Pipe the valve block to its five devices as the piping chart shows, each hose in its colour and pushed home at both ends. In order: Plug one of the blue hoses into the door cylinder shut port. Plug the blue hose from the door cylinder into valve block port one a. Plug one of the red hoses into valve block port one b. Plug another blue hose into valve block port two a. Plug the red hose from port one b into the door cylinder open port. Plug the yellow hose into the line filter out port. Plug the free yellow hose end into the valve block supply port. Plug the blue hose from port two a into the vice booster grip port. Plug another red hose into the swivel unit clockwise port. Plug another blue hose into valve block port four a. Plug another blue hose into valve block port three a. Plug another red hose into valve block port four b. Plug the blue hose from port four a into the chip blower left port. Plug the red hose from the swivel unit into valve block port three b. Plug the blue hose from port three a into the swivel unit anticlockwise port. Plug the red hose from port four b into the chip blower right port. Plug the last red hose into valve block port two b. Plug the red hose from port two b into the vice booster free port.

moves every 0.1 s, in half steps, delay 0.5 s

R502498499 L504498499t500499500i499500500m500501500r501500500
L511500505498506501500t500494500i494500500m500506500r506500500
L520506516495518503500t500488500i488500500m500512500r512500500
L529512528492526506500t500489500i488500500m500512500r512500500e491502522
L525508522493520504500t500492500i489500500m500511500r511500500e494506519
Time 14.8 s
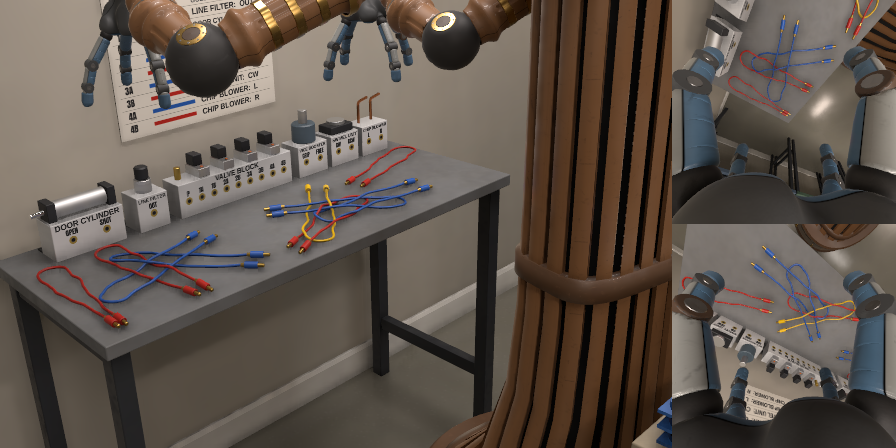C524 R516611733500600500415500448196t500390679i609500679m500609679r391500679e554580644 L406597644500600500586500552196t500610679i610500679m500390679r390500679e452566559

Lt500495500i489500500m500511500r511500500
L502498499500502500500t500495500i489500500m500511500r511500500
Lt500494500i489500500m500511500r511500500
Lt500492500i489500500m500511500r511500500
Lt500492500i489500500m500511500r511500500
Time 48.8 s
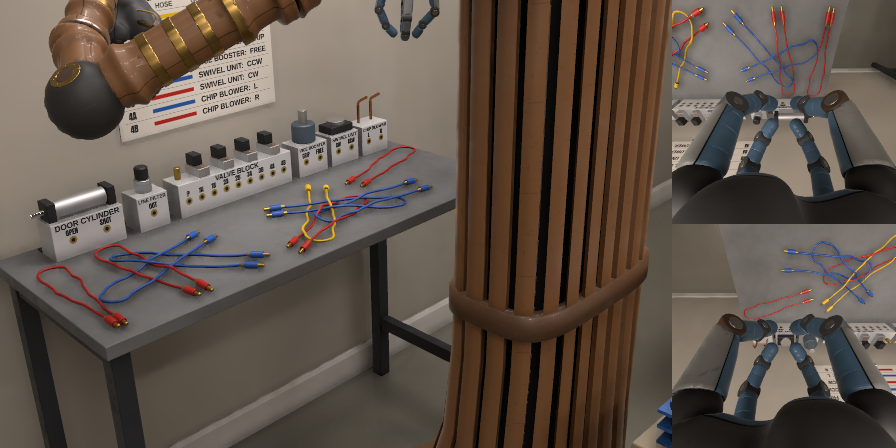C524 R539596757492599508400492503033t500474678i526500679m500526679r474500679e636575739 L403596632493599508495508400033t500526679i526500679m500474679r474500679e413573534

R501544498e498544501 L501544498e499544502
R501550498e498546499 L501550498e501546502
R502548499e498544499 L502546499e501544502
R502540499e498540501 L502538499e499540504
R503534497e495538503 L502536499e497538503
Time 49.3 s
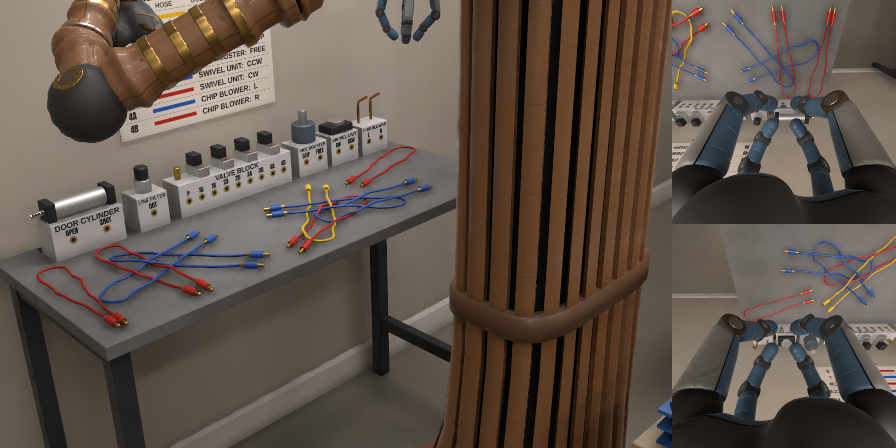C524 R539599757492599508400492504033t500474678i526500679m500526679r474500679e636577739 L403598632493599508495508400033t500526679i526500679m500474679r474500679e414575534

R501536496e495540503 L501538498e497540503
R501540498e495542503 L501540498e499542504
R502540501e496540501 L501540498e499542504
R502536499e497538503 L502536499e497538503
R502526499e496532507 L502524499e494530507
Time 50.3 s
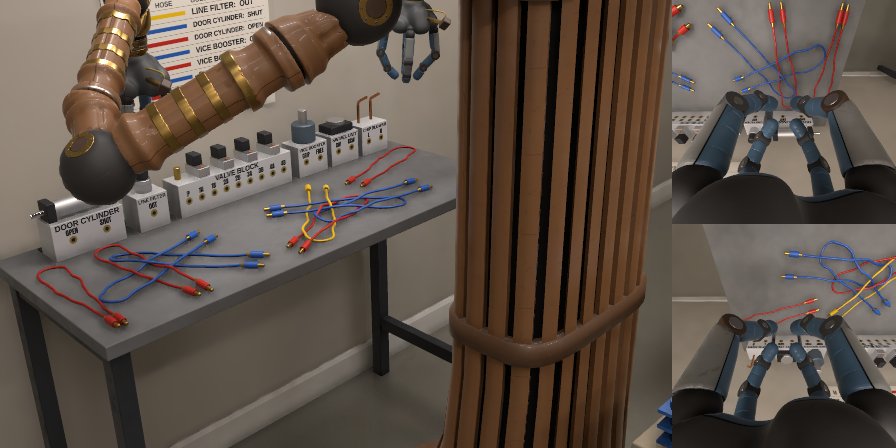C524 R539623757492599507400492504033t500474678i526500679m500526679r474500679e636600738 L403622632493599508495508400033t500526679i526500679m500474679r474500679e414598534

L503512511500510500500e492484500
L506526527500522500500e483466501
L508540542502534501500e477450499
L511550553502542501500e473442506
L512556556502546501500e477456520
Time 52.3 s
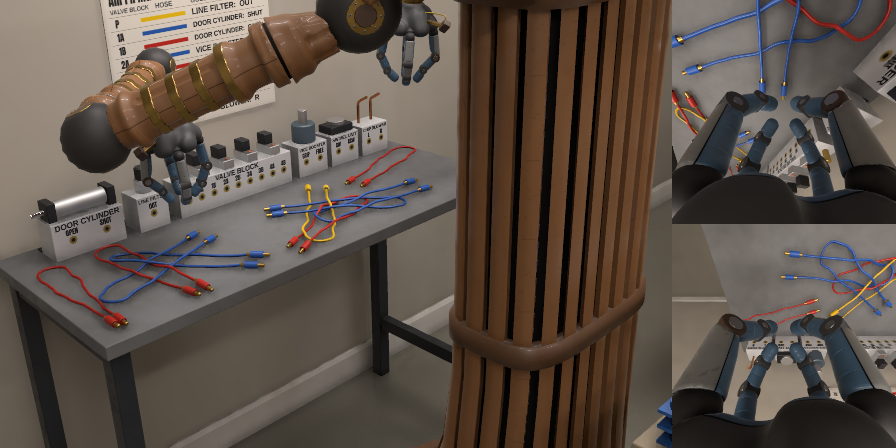C524 R539623758492599508400492504033t500474678i526500679m500526679r474500679e636602739 L412663674506599512408510462033t500526679i526500679m500474679r474500679e406595560

hold
hold
L499500498
L497500495
hold
L501498498
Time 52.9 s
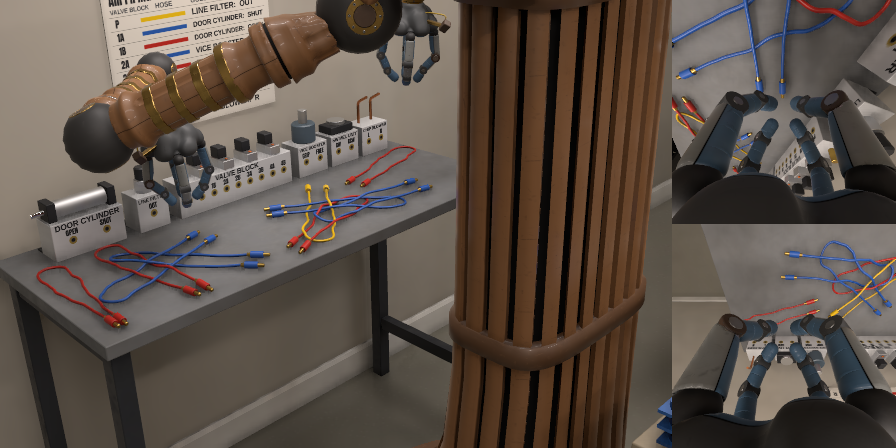C524 R539623757492599508400492504033t500474678i526500679m500526679r474500679e636602739 L412665676506599513406510467033t500526679i526500679m500474679r474500679e407596562

hold
L501500498
L502516494497500503500
L501534490493502504500
L502554486488502505500
L499568483485500508500
L498566485488500507500e505512525
L500558487492500506500e505510518
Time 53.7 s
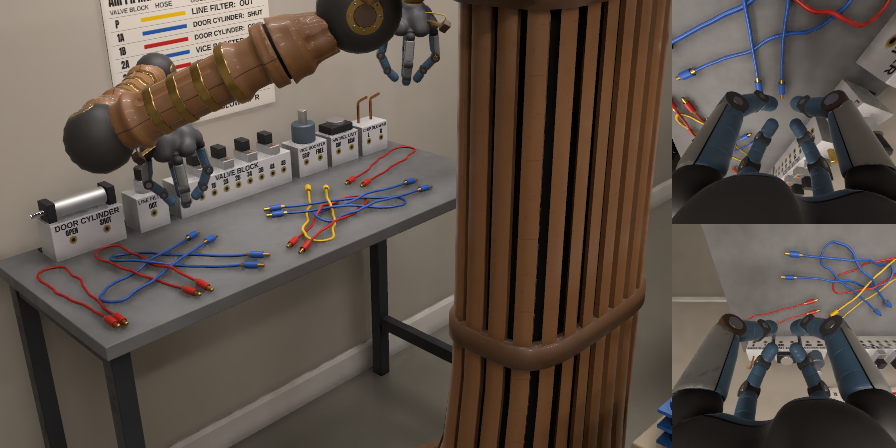C524 R539623757492599508400492504033t500474678i526500679m500526679r474500679e636602739 L411665676506599513406510467033t500526679i526500679m500474679r474500679e407596562

L501544490
L502530494
L501516496500500500500
L501504498
hold
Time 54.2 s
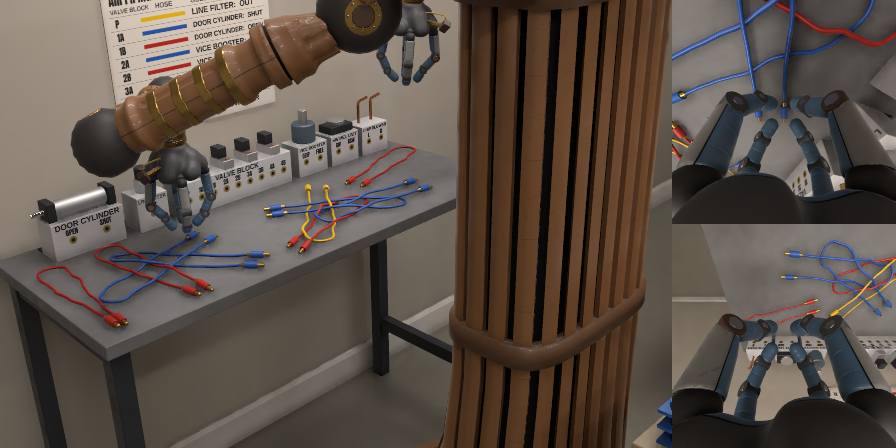C524 R539623758492599508400492504033t500474678i526500679m500526679r474500679e636602739 L411680672501600502405502468033t500526679i526500679m500474679r474500679e408599566

hold
Lt500495500i496500500m500504500r505500500
hold
Lt500495500i495500500m500505500r505500500
Lt500495500i495500500m500505500r505500500
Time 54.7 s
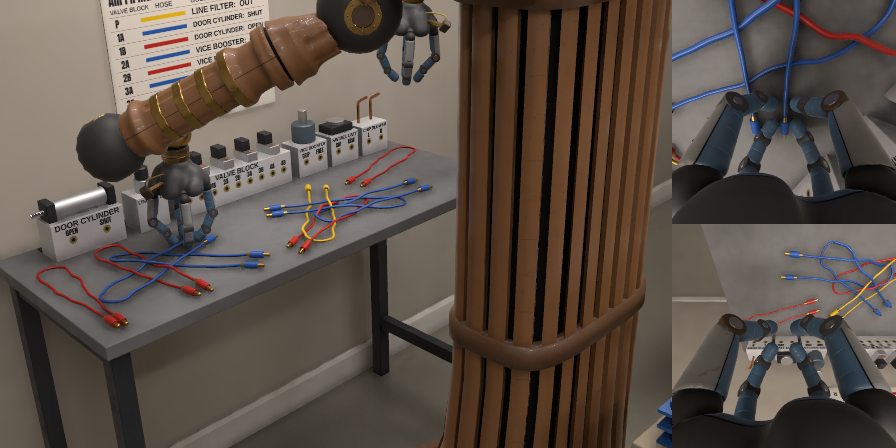C524 R539623757492599508400492504033t500474678i526500679m500526679r474500679e636602739 L411687671500600500405500468032t500526679i526500679m500474679r474500679e409602567

Lt500495500i495500500m500499500r499500500
Lt500495500i495500500m500499500r499500500
Lt500495500i495500500
Lt500495500i495500500
Lt500494500i495501500
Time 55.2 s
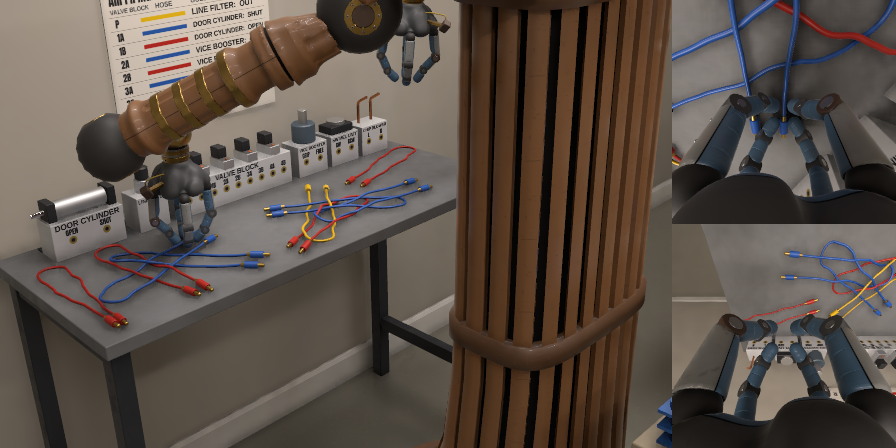C524 R539623757492599508400492504033t500474678i526500679m500526679r474500679e636602739 L411687671500600500405500468023t500520679i522500679m500478679r478500679e409602567

Lt500494500i494501500
Lt500493499i493501499
Lt500491498i497502498
Lt500491495i489502494m500507497r507500497
Lt500481488i473502484m499523488r523500488
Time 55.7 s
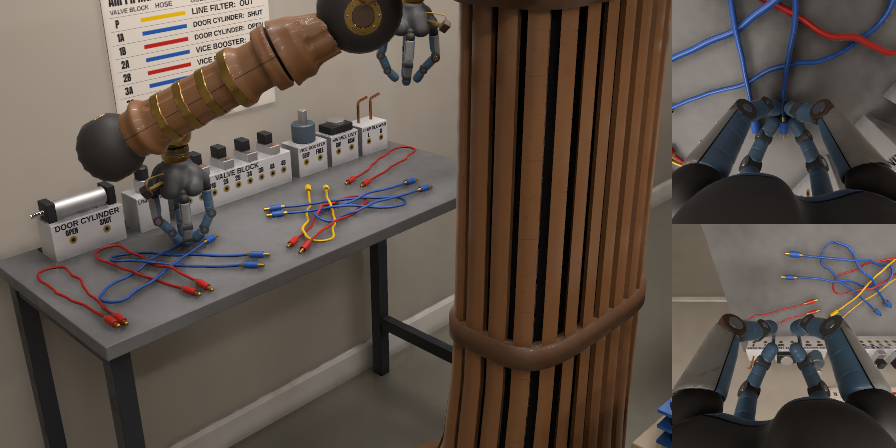C524 R539623757492599508400492504033t500474678i526500679m500526679r474500679e636602739 L411687671499600500405500468017t500514680i516499680m500477679r478500679e409602567

L504500499t500473480i461504472m499535477r534500477
L502488499t500471479i458504468m499532477r531499477
L501472498t500474482i462504473m498524483r524499483
L501458498t500479486i469504480m498517489r517499489
L501456498t500485491i477504487m498510495r509499495
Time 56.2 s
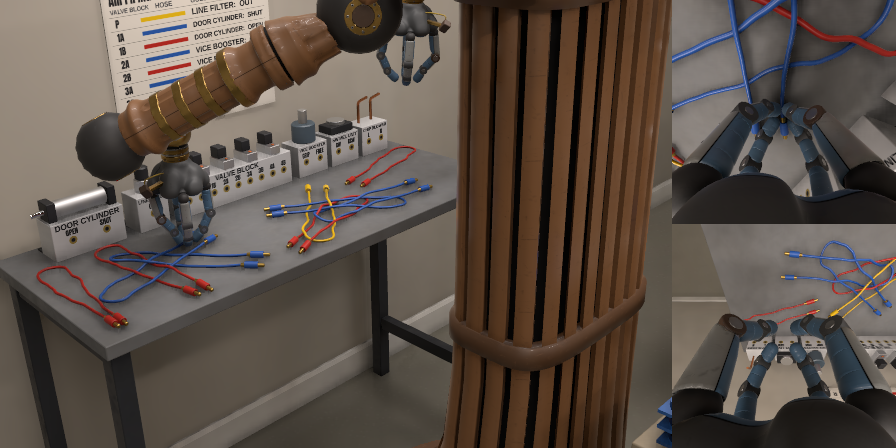C524 R539623757492599508400492504033t500474678i526500679m500526679r474500679e636602739 L411687671499600500405499468010t500509680i514496680m501480678r481501678e409601567

L500462500m498509495
L500472500
L501486498
hold
hold
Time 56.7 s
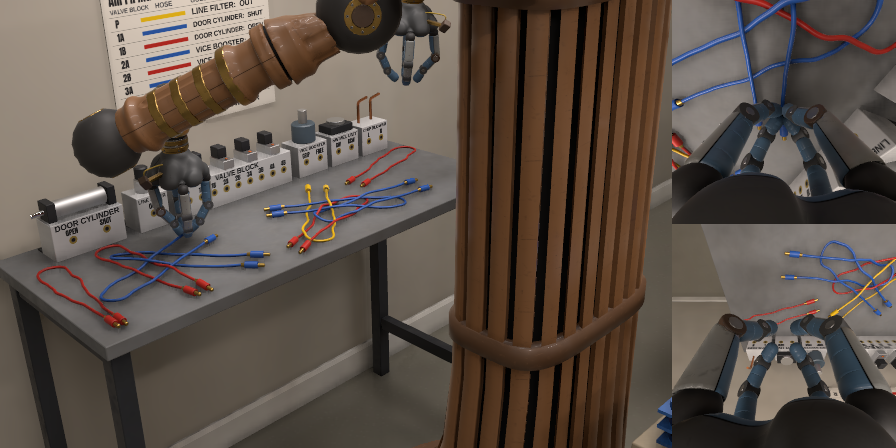C524 R539623757492599508400492504033t500474678i526500679m500526679r474500679e636602739 L411681671500600500405500468001t500509680i513496680m502488674r489501674e408600567

hold
hold
L496498493502492499500
L489496486507482496500
L484494476514472496500
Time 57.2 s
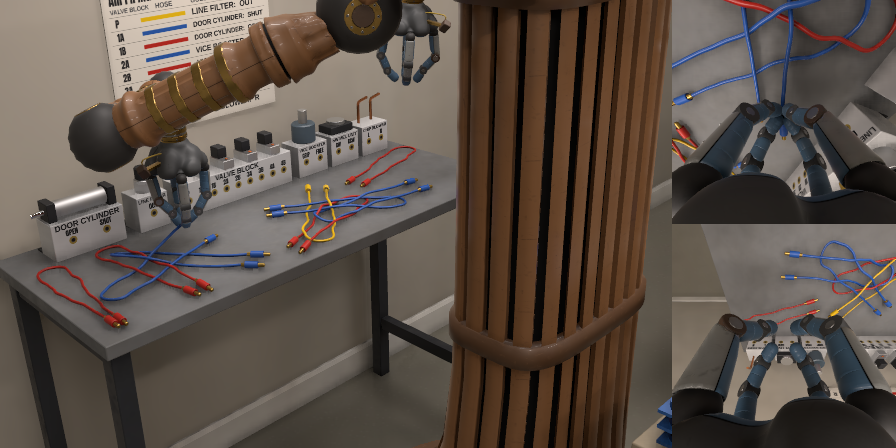C524 R539623757492599508400492504033t500474678i526500679m500526679r474500679e636602739 L411676671500600500405500468002t500509680i514497680m502488675r489501675e407597567

L480494469516464496500e515524438
L479496466516460496500e519526437
L474498467516458496500t500481489i472503483m498513492r513499492e525532439
L474498467515456498500t500478486i469503480m498517489r517499489e527534444
L474498467513454500500t500476484i465503476m498521486r520499486e527530452
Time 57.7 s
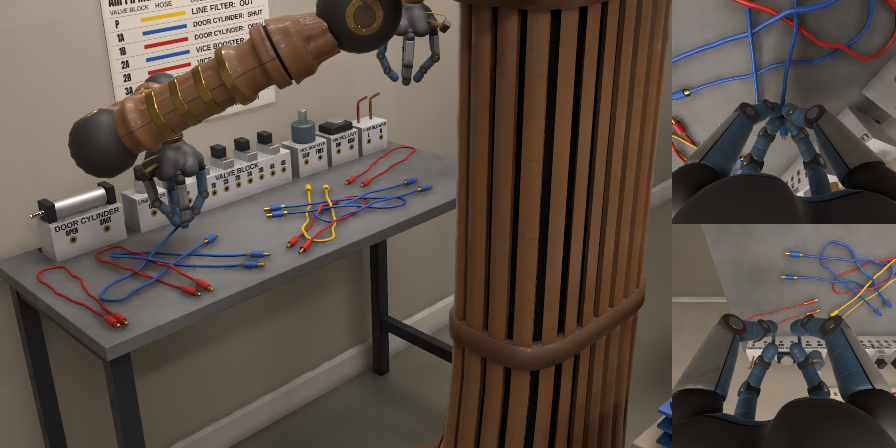C524 R539623758492599507400492504033t500474678i526500679m500526679r474500679e636602739 L409676670501600504409503459002t500509680i514497680m502488675r489501675e408599564

L477498466508454500500t500473482i462504473m497524483r524499483
L477500466504456501500t500471479i459504469m497527480r527499480
L474502467502456501500t500470478i457503466m497528478r528499478
L471502470498454499500
L470504476494456498500i457503467
